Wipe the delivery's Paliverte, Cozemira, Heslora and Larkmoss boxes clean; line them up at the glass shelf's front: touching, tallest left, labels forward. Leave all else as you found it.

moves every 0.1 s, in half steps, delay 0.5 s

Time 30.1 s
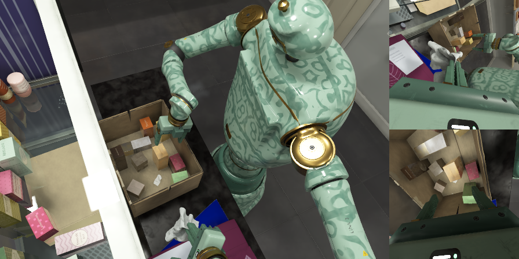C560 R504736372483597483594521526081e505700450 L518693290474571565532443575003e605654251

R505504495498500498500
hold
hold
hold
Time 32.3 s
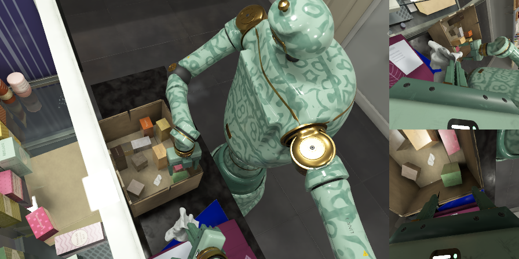C560 R516743349505598483596500527081e511704429 L518693290474571565532443575003e605654251

R502530500
R500514500
hold
hold
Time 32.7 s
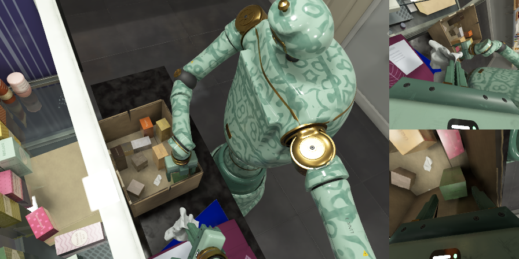C560 R516761349505598483597499526081e517711430 L518693290474571565532443575003e605654251

R502500500500500500469
hold
hold
hold
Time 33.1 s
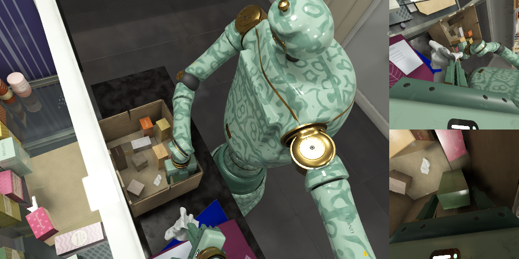C560 R515767349505598483597500526081e520713430 L518693290474571565532443575003e605654251

hold
hold
hold
hold
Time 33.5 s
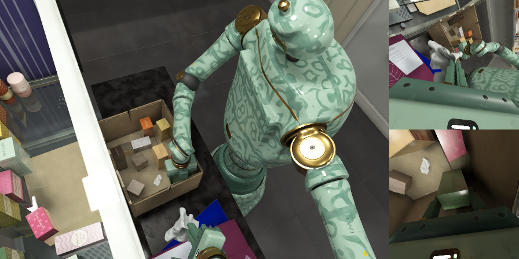C560 R516767349505598483597500526061e520713430 L518693290474571565532443575003e605654251

R500498502
R500490502
R502478502
R502448500
R500420500e478478498 L499500504
R498392500 L493498515502500502500
R498378500500500500500 L484498529503498505500
R498370502 L469494553504496509500
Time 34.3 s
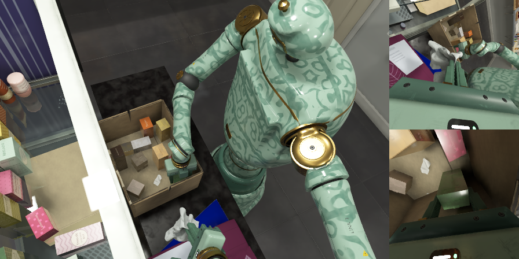C560 R516766350505598483597500526061e519713430 L518693290474571565532442575003e605654251

R498372502500502500500 L456492575505496513500
R490380508496512501500 L447490589507494516500
R478394518489526502500e457436520 L445490593509494516500
R459414532481548502500e467462553 L446490595509494516500
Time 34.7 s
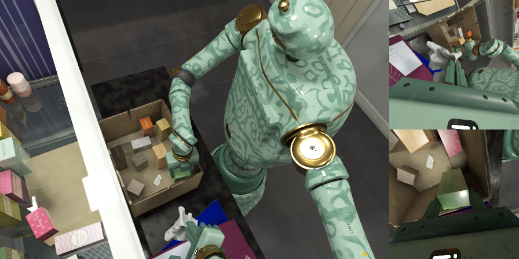C560 R516748350504598483597500526061e515709430 L517693292473570566532442575003e605655251

R440430545473568501500e478484579 L446490595509494518500e438524504
R430442555465578499500 L444488595509492518500
R427446559460580496500 L444486597509492518500
R427448557455578491500e510520600 L444488595509492516500
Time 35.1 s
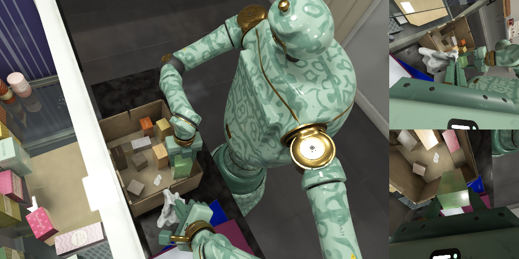C560 R514723351502598480598502520061e504693429 L508692307465565568535442574003e598658250

R427446557451576488500e522528592 L447490593509494516500
R427446559448574483500e533532590 L445490593509494518500
R427446559447570481500e538530583 L444488595509492518500
R429448557445564479500e544532574 L447486591507492516500
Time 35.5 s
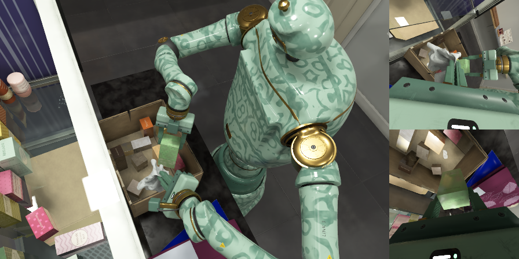C560 R502709361488592462596501472061e499688443 L496690327455556570538442572003e585664251

R434450554445556479500e545532562 L452490584507494516500
R449462541456542483500 L463492562505496513500
R466474528469528490500 L475494542504496509500
R485486513485514495500 L488496518
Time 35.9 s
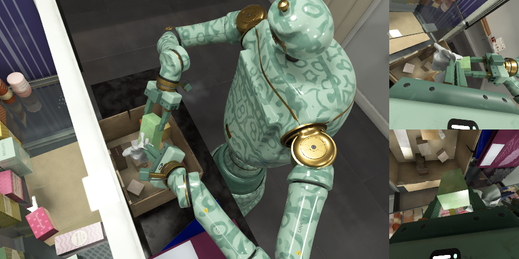C560 R487698373470576443567474430061e503693463 L485688347446546571542442569003e568670256

R497494504 L497498505
hold
hold
hold
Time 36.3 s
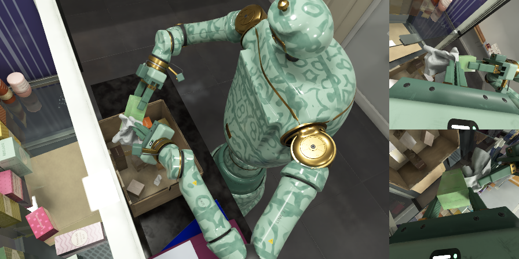C560 R475689384457559432535442427061e512699476 L476686363440537571545443568003e553678266

hold
hold
hold
hold
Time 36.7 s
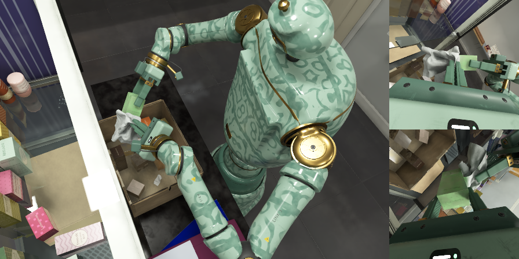C560 R474687384455557432531438428061e513700478 L475686364439536571545443568003e551679268

hold
hold
hold
L496516509
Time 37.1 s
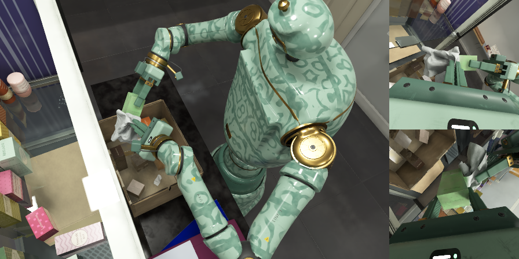C560 R474687384455557432531438428061e513700478 L475686364439536571545443568003e551679268

L492530519
L491530523
L494518517
L498510510
hold
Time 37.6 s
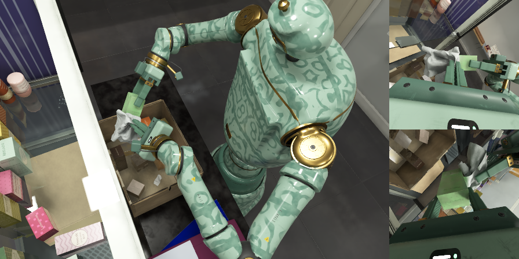C560 R474687384455557432531438428061e513700478 L475686364439536571545443568003e551679268

hold
hold
hold
hold
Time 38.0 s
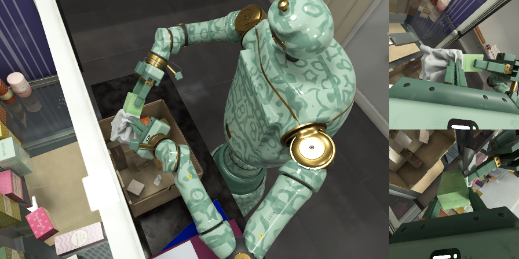C560 R474688384455557432531438428061e513700478 L473691368439536571545443568003e549684271

hold
L501500504
L500498508
R502498500500498502500 L505478527
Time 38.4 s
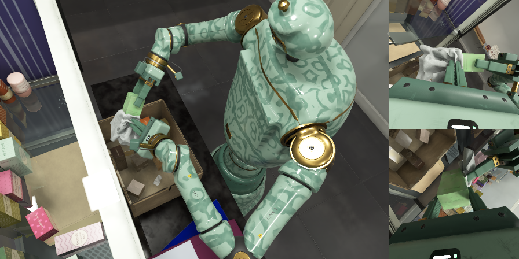C560 R474688385455558432531439427061e513700478 L473692368439536570545443569003e549684271

R502498498501494506500 L506462542
R502496498501494506500 L495488515
R503496496501494506500 L481528472
R503496495501492506500 L472554445
R503496495503492507500 L474550448
R504496499501492506500 L490514488
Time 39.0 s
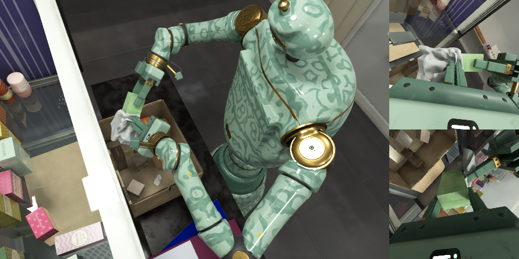C560 R474688385454558432531439427061e513700478 L474690370439536570545443569003e547684273

R504496501500492508500 L506470532
R504496501501492506500 L517444557
R503498496504490509500 L520442555
R503498495512478523500 L516458524502500500500
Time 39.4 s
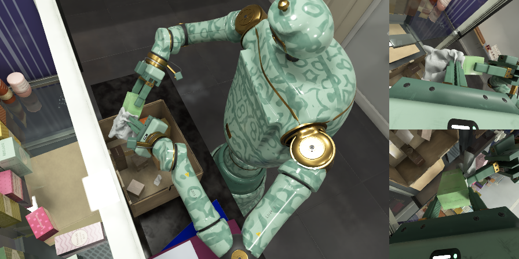C560 R474688385454558432537443427061e513699478 L471693367439536571545443568003e548684272

R503498496522464541500 L510476492506502499500
R502498498537450558500 L504498480509504498500
R502498500545442572500 L502514482511506498500
R500498502550436577500e496486509 L500524488513506498500
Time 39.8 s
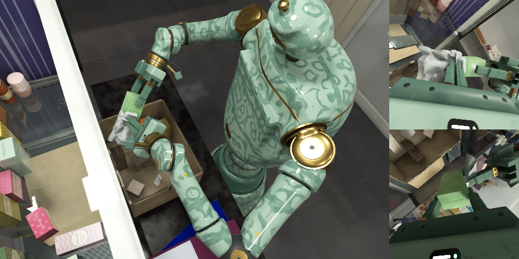C560 R474688385454557432543447427061e513699478 L471690370439536570545443569003e546683273

R500498502548436575500 L500524490513506498500
R500498500539450561500 L495528505509504498500
R502500500524466542500 L491534523504502499500
R502498502512482523500 L493524523
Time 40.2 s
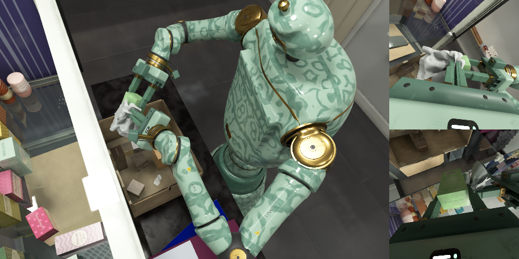C560 R474688384455557431570474433061e512697480 L473684371440534572546440566003e546682273

hold
hold
R503496495
hold
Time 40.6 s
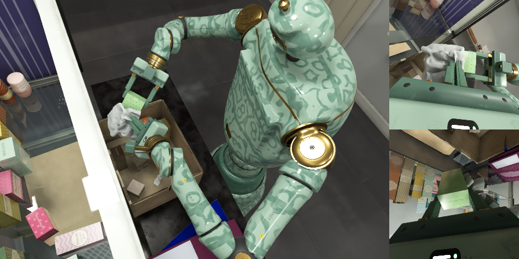C560 R474687384455557432589534470061e512694482 L473690369444529577547435559003e549684271

hold
hold
R503496496500498502500 L487514493
R503496496499496504500 L471528482500502500500
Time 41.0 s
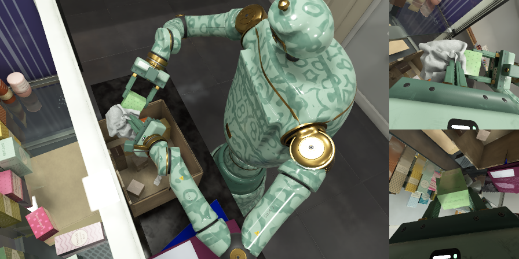C560 R474688385454558432587545480061e512694483 L472693372444529577547434559003e548686274

R501494496499494504500 L460534474
R502494498499494504500 L466526479e490484500
R502494498501494506500 L494486509
R502496498501494506500 L526442544
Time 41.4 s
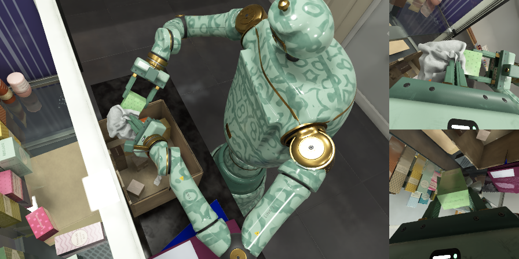C560 R474688385454558432587545480061e512694483 L472693372444529577547435559003e548686273

R502496498501494506500 L542416564
R502496498499496504500 L539422561
R503498496499496504500 L511460529
R503498496501496504500 L481502494
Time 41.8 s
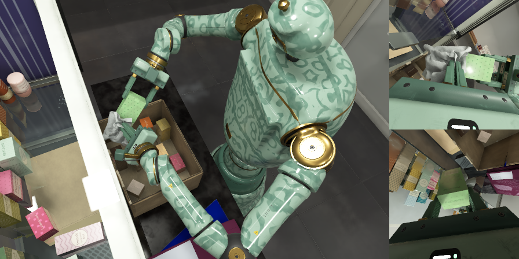C560 R474688385455558432586548484061e511693483 L465698368444529578548434558003e547684273

R503498496503494507500 L466526477
R503496496504492509500 L465526471
R502496498512480523500 L482504466498498500500
R502496498523466539500 L502482462496496501500
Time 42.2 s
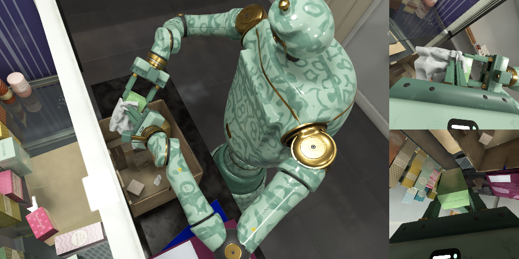C560 R474688385455558432585552488061e511693483 L471685377444529578548435559003e543682276

R502498500535450558500 L510480469491496502500
R502498500545440572500 L508494481489494502500
R500498502547436579500e496486507 L504504491487494502500
R500500502548436577500 L503506495489494502500
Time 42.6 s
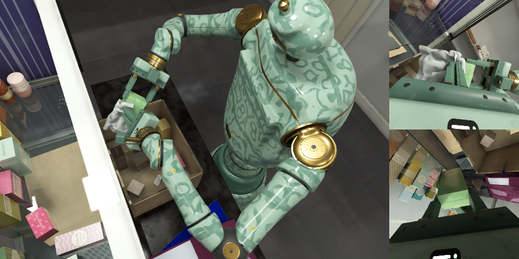C560 R474688385455558432582556492061e511693483 L466688374444529578548434558003e542681276

R502498500539450561500 L502510502491496502500
R502498500526466542500 L500514510
R502498500514482521500 L500512512
hold
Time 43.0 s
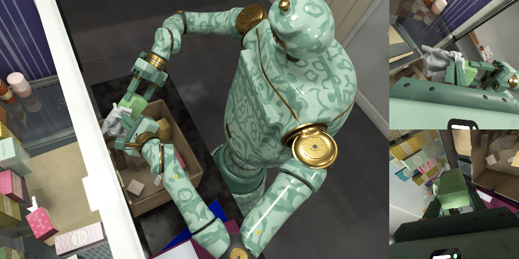C560 R474687384455557431552579532061e511690485 L467685368442532575547438563003e545677272

R502496498500498502500
hold
L502500502500500500500
hold
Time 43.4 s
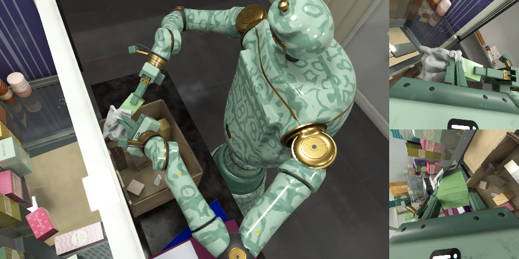C560 R474687384455557431498576565061e510687486 L467688368439536571545442568003e544679273

R500498498
hold
hold
hold
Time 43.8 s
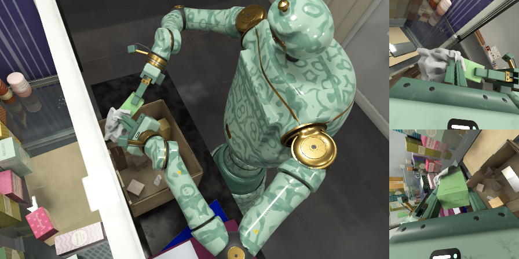C560 R474688385455558432494574567061e510687486 L467688369439536571545443568003e544679273

R502496498499498504500 L517480526
R502496498501496506500 L528468542
R502496498501494506500 L505486517
R502496498501494506500 L470520478
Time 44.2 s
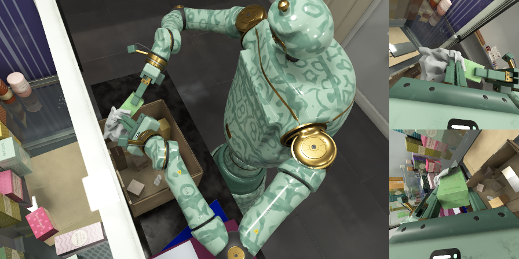C560 R474688385455558432493574567061e510687486 L466688369439536571545443568003e544679273

R501496496501494506500 L449538451
R501496496503494507500 L452534454e504486491
R502496498503492507500 L486506491
R504496501500492508500 L522474531
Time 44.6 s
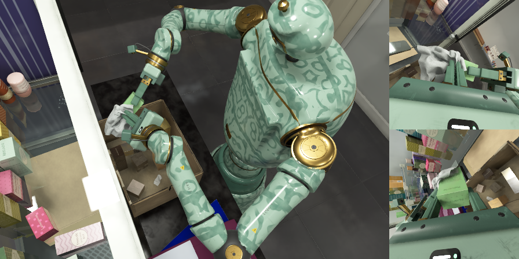C560 R474688385454558432491573568061e510687486 L469685373439536570545443568003e542679275

R504496501500494508500 L544458554
R502496498504492511500 L546456554
R501496496514480523500 L536464524500500500500
R501498496523464539500 L522476490498498500500
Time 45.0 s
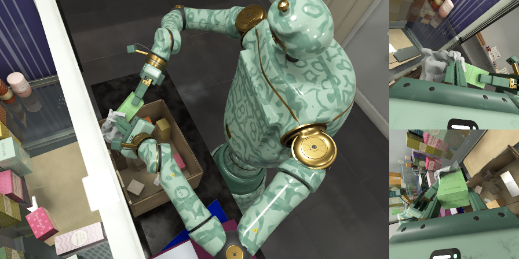C560 R474688384454558432486570570061e509686486 L461690366439536571545442568003e543678274

R502500498535450558500 L516490473496498501500
R502498502545440572500e499490506 L513502474494498501500
R502498502549436579500 L510514480494498501500
R500498502548436577500 L509520487494496501500
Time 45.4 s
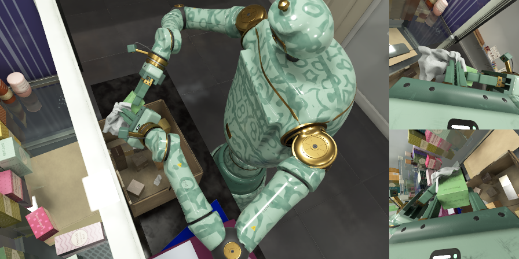C560 R474688385454557432479567571061e510686487 L468683374439536571545443568003e541677276

R500498500539448561500 L504524501
R502498500526464542500 L500524512498498502500
R502500502514482521500 L497516514
hold
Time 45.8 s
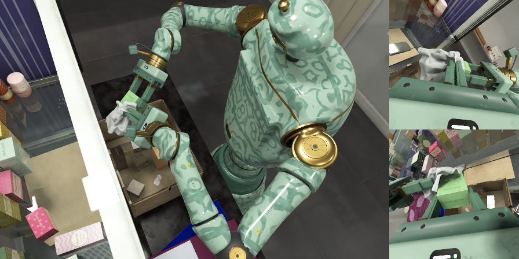C560 R474687384455557431435532569061e509684488 L471681370438538569544445571003e543675272

R502496498498498502500
hold
R500496498
hold
